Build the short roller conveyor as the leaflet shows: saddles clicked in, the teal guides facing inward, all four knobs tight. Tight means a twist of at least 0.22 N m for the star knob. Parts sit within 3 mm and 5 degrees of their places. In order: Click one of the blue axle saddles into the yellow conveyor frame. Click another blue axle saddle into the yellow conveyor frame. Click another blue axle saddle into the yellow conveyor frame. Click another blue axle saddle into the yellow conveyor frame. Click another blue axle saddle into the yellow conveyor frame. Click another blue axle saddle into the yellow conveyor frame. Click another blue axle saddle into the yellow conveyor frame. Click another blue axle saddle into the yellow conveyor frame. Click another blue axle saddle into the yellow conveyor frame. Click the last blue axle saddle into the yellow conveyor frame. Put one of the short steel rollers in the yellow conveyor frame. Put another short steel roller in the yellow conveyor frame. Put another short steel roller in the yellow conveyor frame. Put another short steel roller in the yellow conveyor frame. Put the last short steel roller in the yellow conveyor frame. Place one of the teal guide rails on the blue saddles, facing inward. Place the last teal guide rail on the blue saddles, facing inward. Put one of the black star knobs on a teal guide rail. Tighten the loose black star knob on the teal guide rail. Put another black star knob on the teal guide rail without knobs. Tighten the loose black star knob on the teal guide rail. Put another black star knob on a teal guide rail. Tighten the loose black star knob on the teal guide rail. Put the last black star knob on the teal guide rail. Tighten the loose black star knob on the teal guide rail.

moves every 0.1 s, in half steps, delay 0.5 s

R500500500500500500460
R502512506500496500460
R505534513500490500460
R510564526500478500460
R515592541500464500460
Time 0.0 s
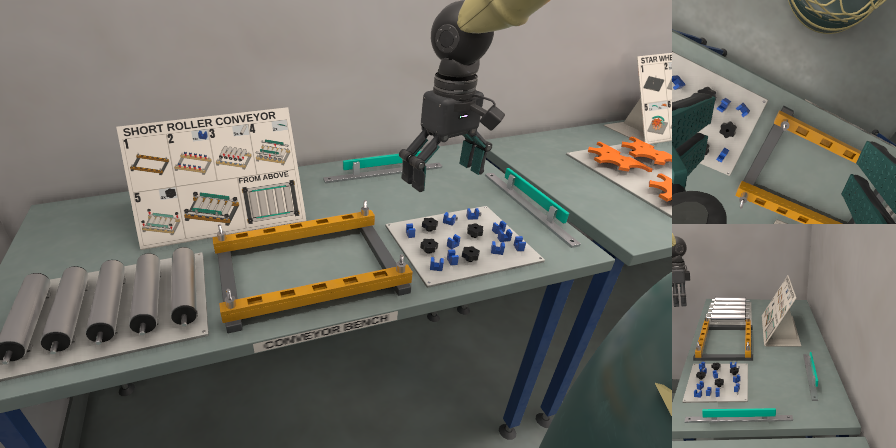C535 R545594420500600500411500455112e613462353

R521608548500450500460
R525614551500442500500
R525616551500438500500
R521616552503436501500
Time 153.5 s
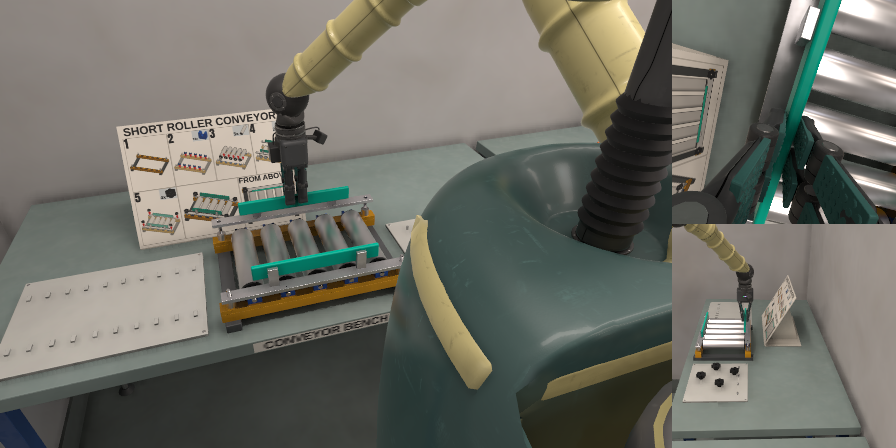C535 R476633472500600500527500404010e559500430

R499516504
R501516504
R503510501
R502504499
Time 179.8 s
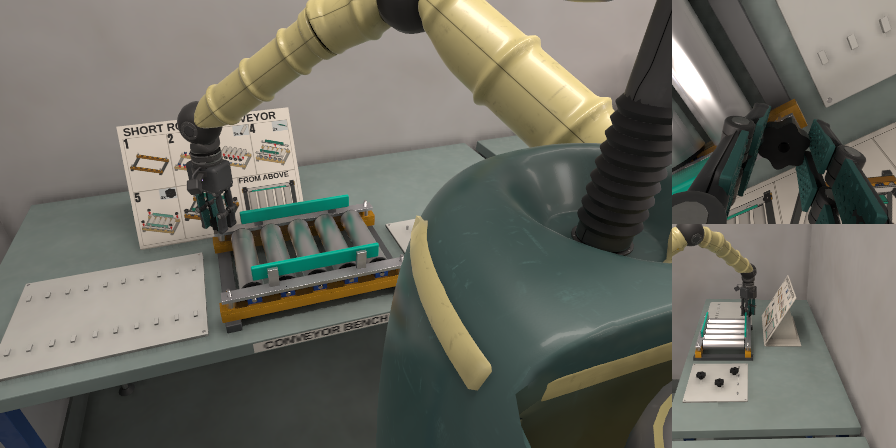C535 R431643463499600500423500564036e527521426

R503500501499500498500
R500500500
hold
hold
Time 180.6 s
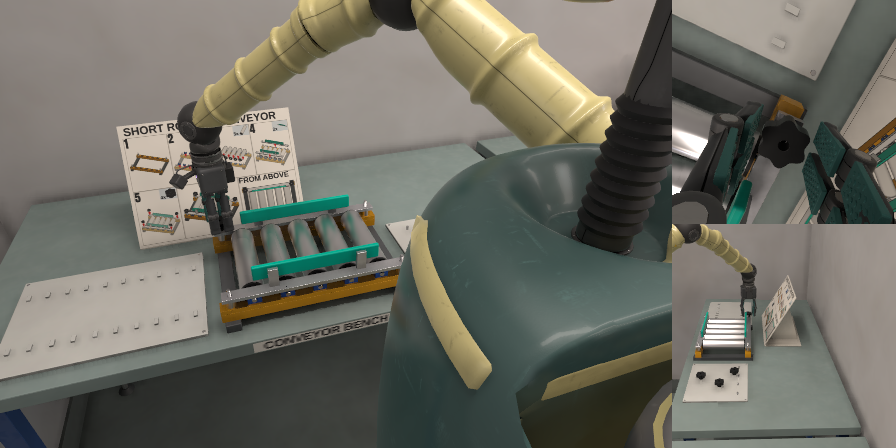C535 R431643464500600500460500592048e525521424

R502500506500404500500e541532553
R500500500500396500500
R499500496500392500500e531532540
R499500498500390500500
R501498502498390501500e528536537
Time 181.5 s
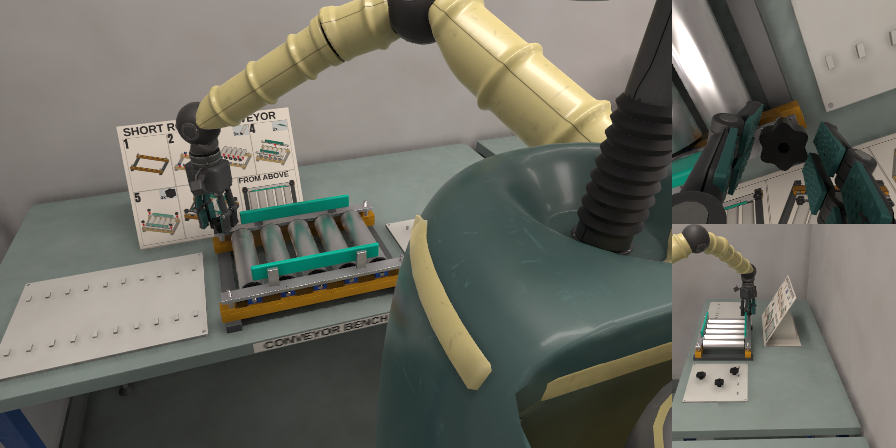C535 R431643463500600500402500517048e536531440

R500500500500406500500
R500500500500404500500
R500500500500398500500e512526517
R500500500500394500500e513532519
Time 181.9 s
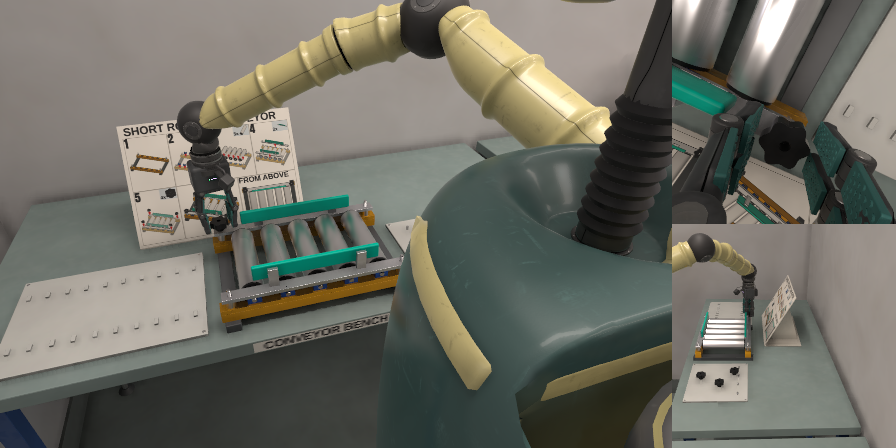C535 R431642463500600500421500439048e541539447

R499502498500394500500
R499500498500394500500e511532517
R500500500500396500500
R501500502500396500500e509530514
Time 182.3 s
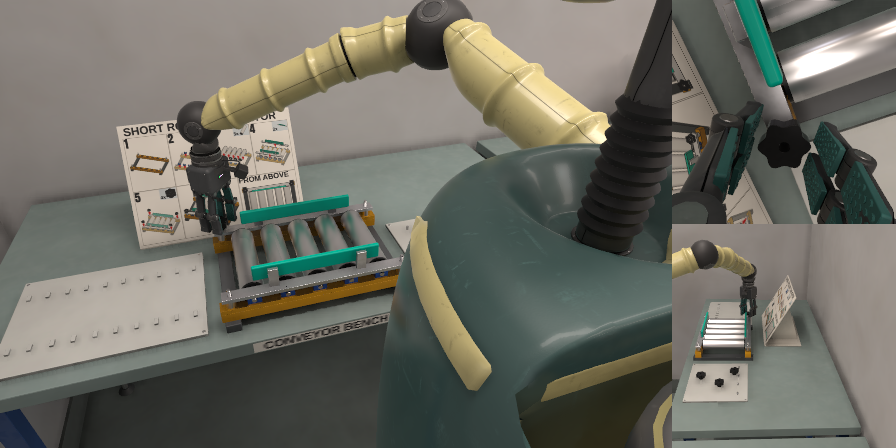C535 R431642464500600500483500401048e544544450

R500500500500396500500
R499500498500396500500e509528512
R500500500500396500500
R500502500500396500500e508528510
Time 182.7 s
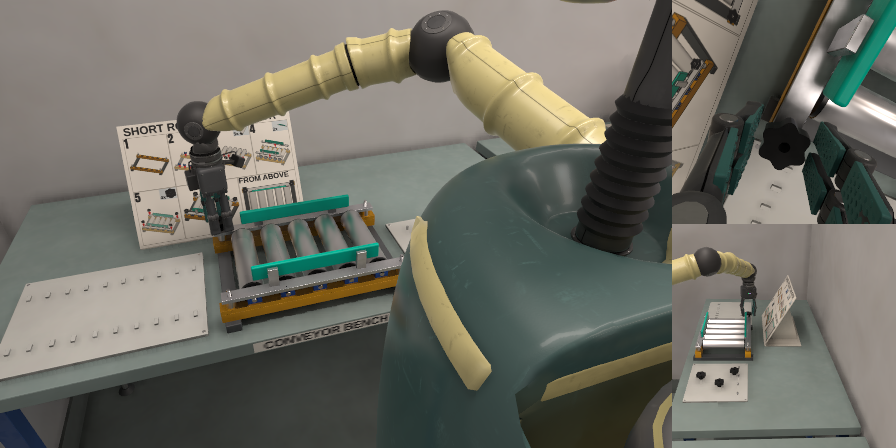C535 R431642463500600500559500419048e546551454

R501502497500396500500
R499500498500398500500e509522507
R499498498500402500500
R500500500500416500460e504516505
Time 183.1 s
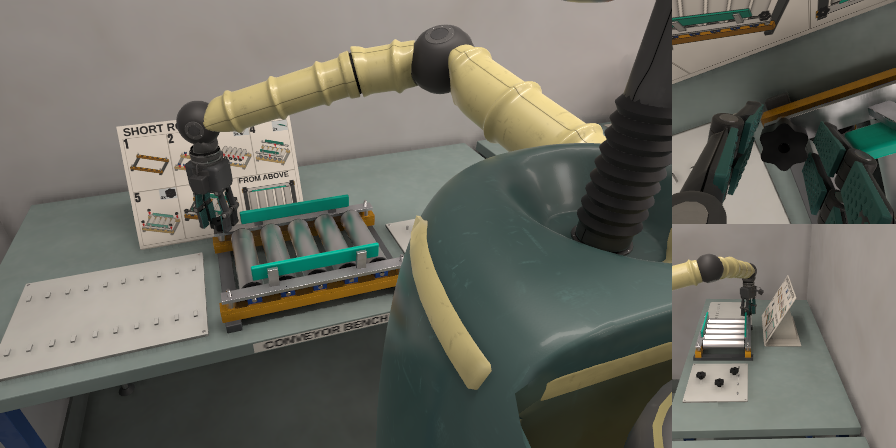C535 R431642463500600500599500485048e548556456

R500500500500450500460
R500500500500484500460
R502498499500500500464
R502498499500510500500
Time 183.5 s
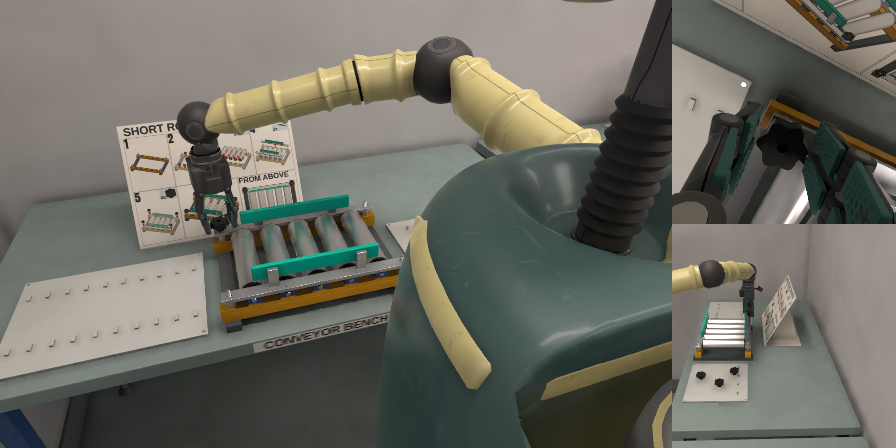C535 R431642463500600500581500558048e549561458

R503500501500542500500e497494499
R503500501500576500500
R503500501500596500500e490452484
R503500501500604500500
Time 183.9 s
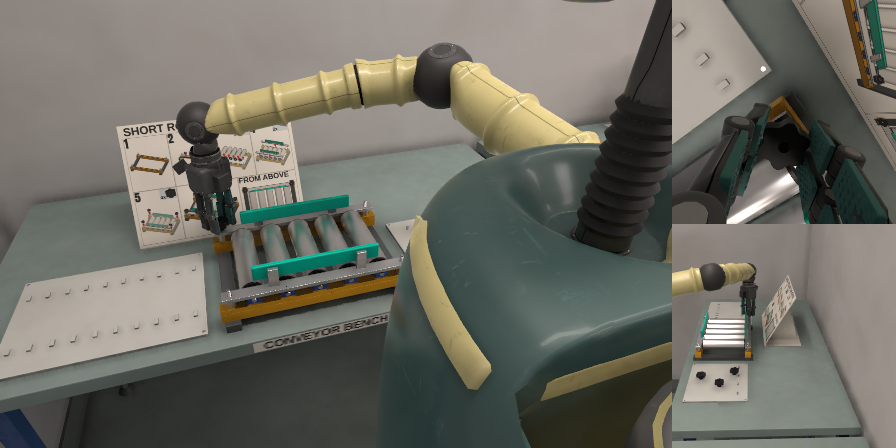C535 R431643463500600500559500580036e549562458

R503500501500606500500
R503500501500608500500e491468486
R500500500500608500500
R500500500500606500500e488470485
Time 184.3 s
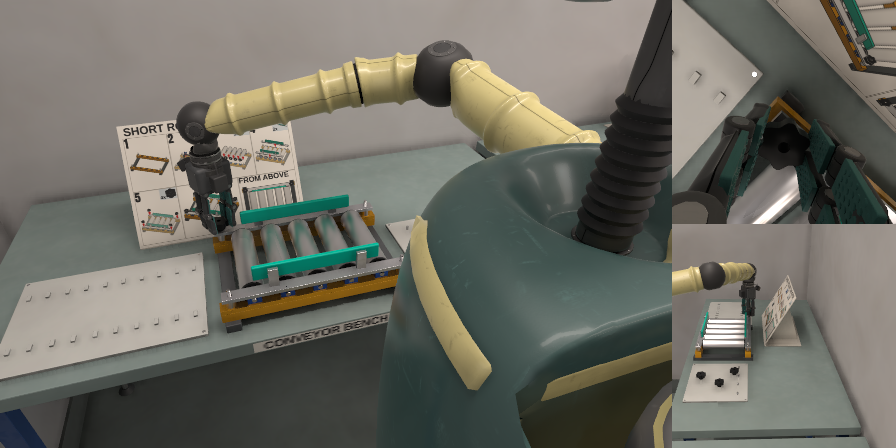C535 R431643463500600500585500552036e548557457

R500500500500606500500e488472485
R501500502500606500500
R501500502500602500500e487468481
R501500502502596499500e488474483
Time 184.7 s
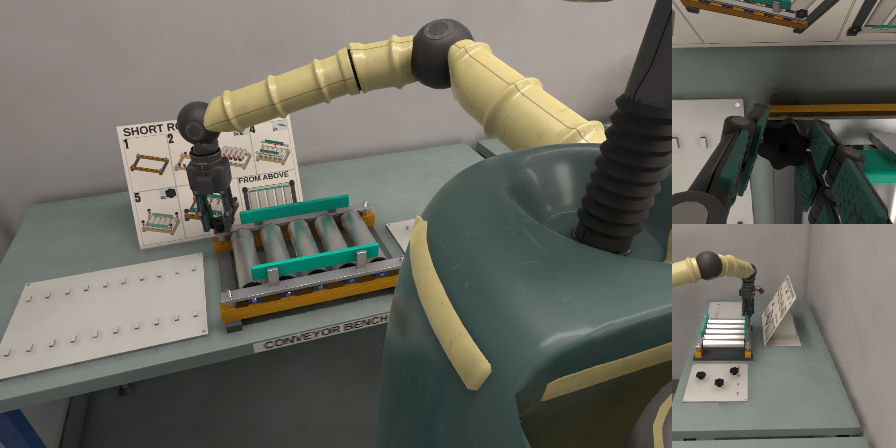C535 R431643463500600500597500477036e546549453

R501500502499594498500e492486490
R501500502499600498500e489482487
R501498502499608498500
R500498500499610498500e479466471
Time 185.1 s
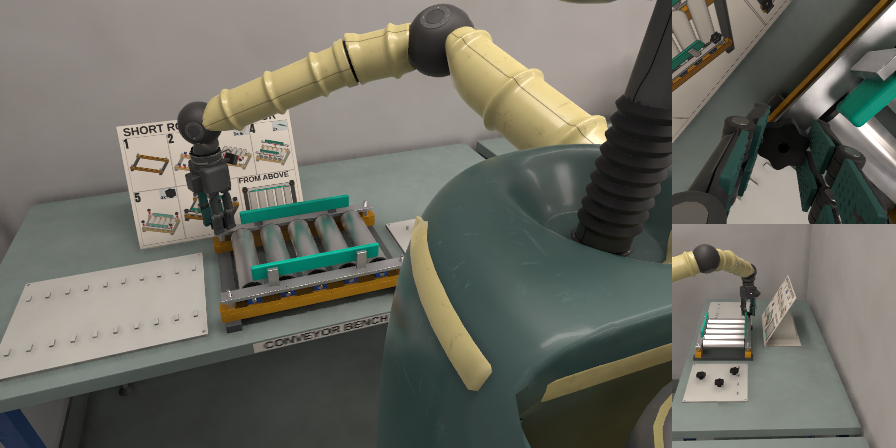C535 R431643463500600500552500414036e543543449

R500498500499610498500
R500498500500610500500e476468468
R500498500500610500500
R500500500500610500500e472468463
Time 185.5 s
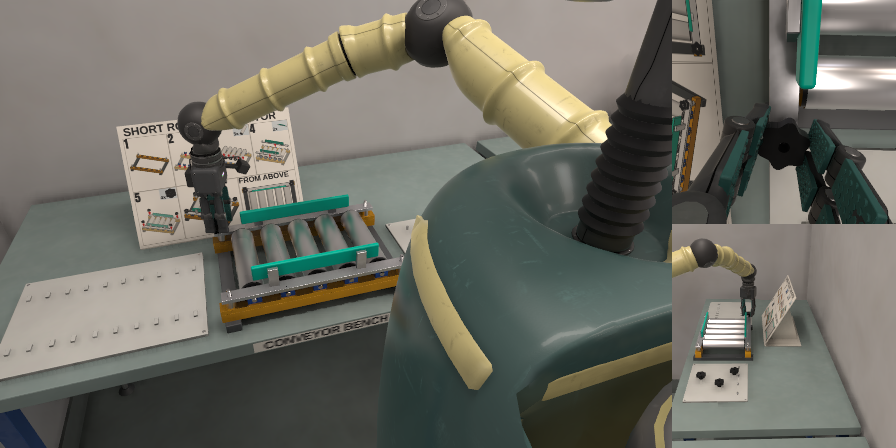C535 R431643463500600500480500402036e541538446

R500500500499608498500
R500498500500610500500e469470460
R500498500500610500500
R501498502500610500500e467472455
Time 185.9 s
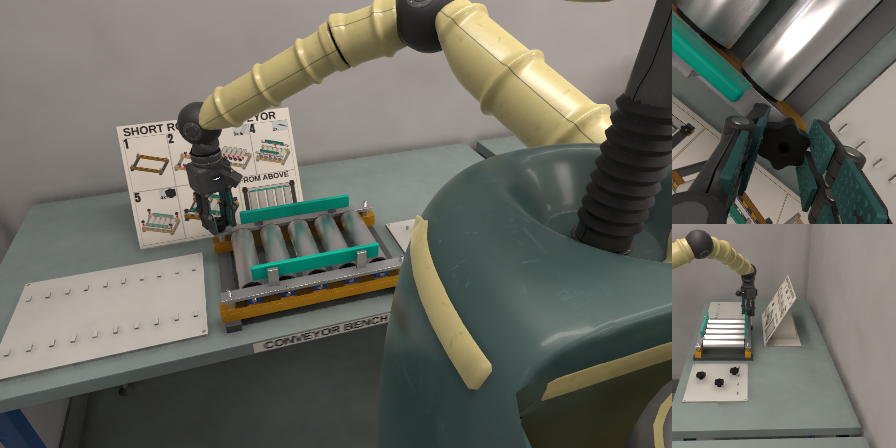C535 R431643463500600500414500449036e536530439

R501498502501606497500e473482465
R501498502501598497500e491494486
R503498501500578500514
R503498501500542500512e495496491
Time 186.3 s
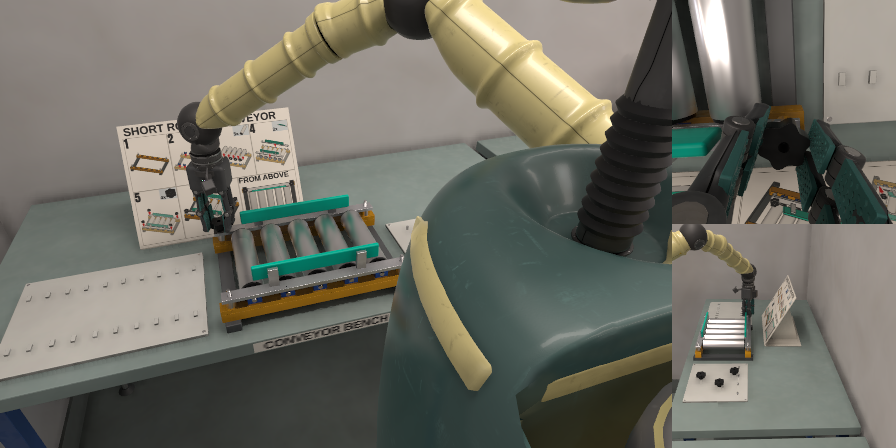C535 R431643463500600500404500529036e530524430

hold
hold
hold
hold
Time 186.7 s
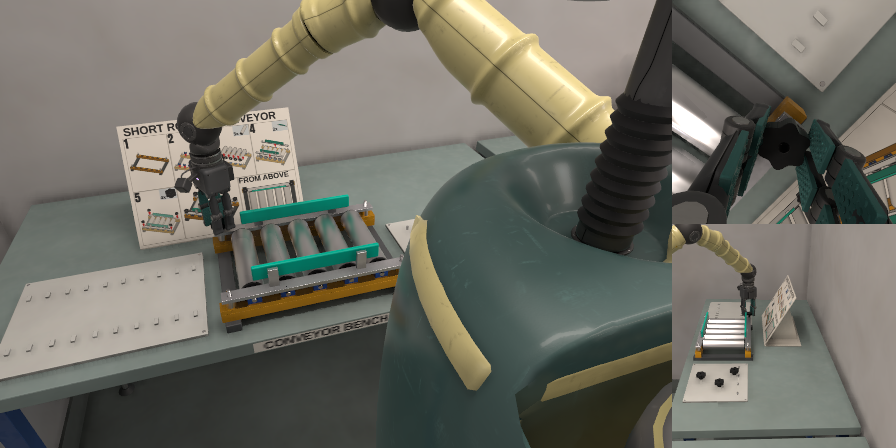C535 R431643463500600500450500587036e526521425

R499500498500462500500e526520537
R498500501500424500500e540532558
R499500504500402500500
R498500501500394500500e530532542
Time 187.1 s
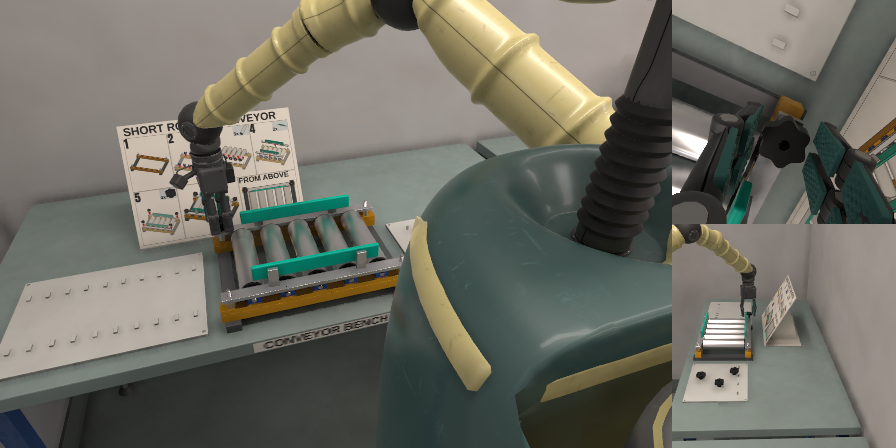C535 R432643464500600500460500592048e526521425

R498500494500392500500
R499502498500390500500e529538540
R501502502500390500500
R500502500500392500500e523538534
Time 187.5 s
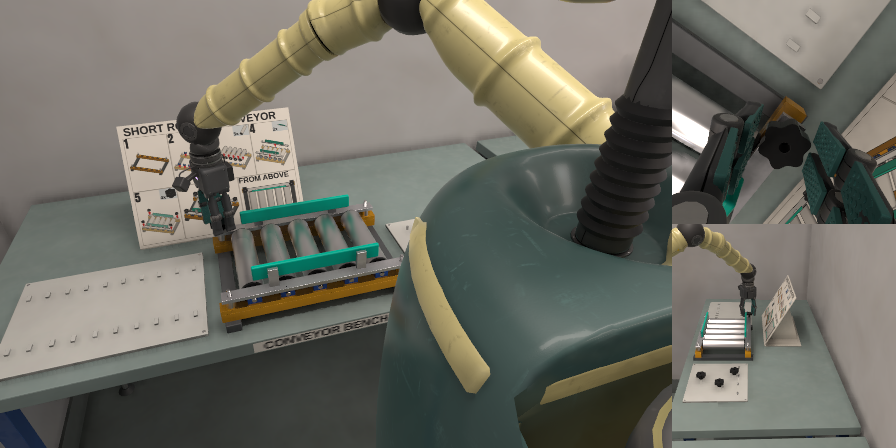C535 R431643464500600500430500571048e532526433

R499498498500392500500
R499498498500392500500e521536529
R500500500500398500500
R500502500500406500500e509518512
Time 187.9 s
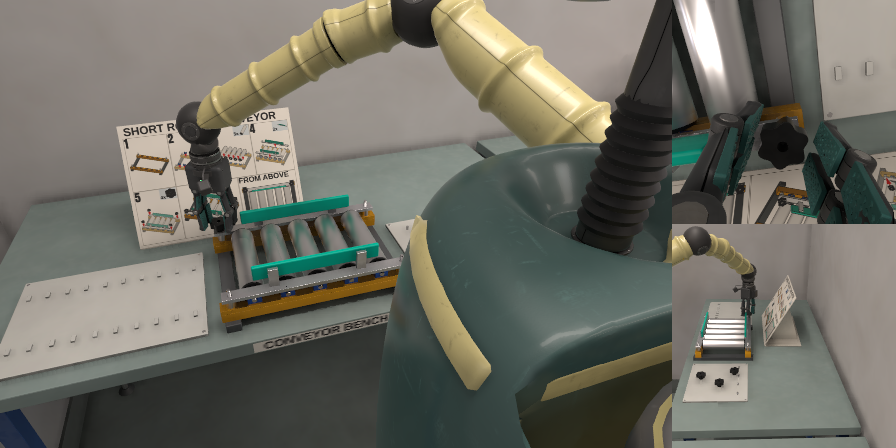C535 R431643463500600500400500496048e538534442

R500500500500404500500
R499498498500396500500e511528517
R500500500500392500500
R500502500500394500500e513534519
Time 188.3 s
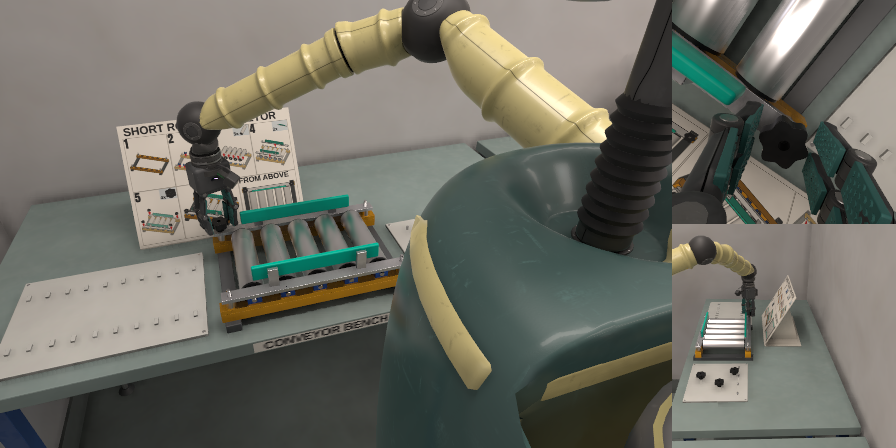C535 R431643463500600500434500425048e542541448

R499500498500396500500
R500500500500396500500e512530515
R500500500500396500500
R500502500500396500500e509528512
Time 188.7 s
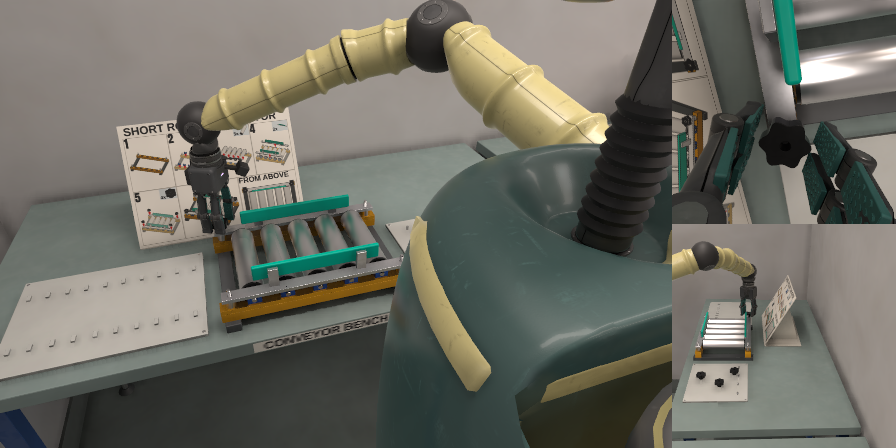C535 R431643463500600500504500400048e544546451

R500500500500396500500e509530512
R500500500500396500500
R500500500500396500500e510524509
R502500499500396500500
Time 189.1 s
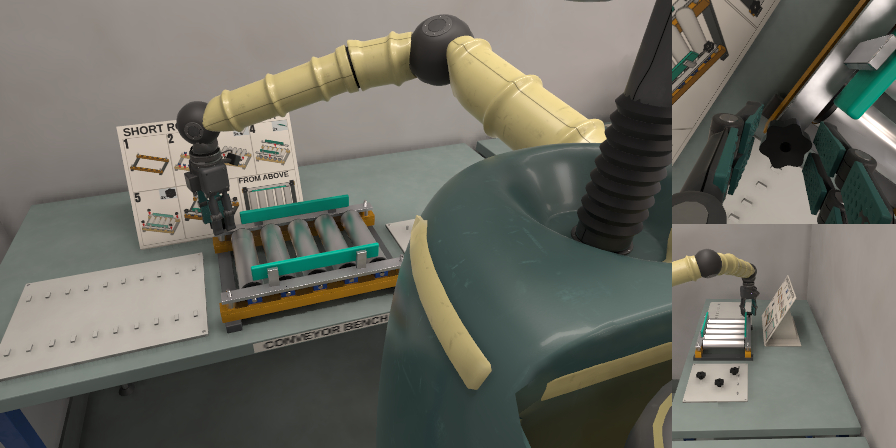C535 R431643463500600500574500432048e546552454

R499500498500396500500e507524508
R499500498500402500500
R499500498500416500460e504518505
R500498500500450500460
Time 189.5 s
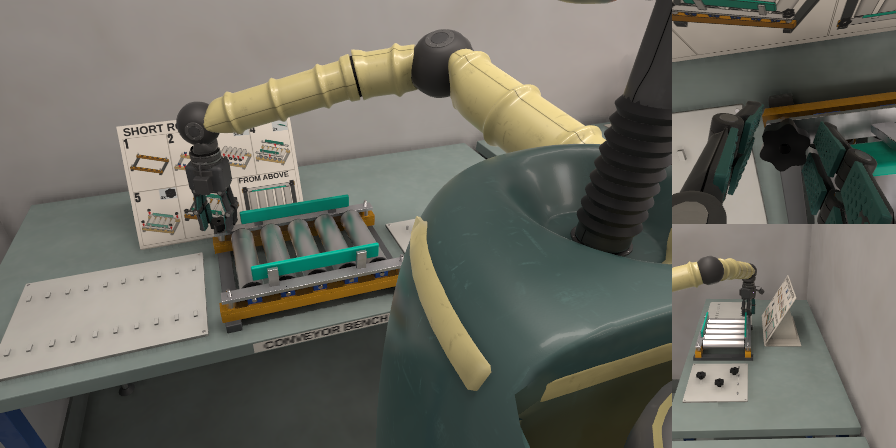C535 R431643464500600500600500504048e548558457

R500500500500484500460
R500500500500500500490
R500500500500510500490
R500500500500546500490e499492498
